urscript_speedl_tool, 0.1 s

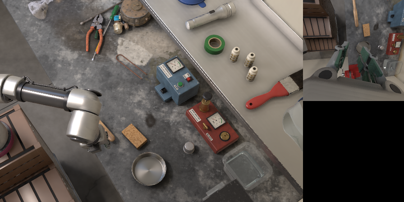R -175 1213 458, 6 98 18, 96 -11 25, 37. Camera 1607, 0 89 46, 100 -1 0

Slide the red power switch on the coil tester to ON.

speedl(in_tool([0.092, 0.137, 0.121, -0.15, 0.16, 0.43]), a=5)
rq_move(192)
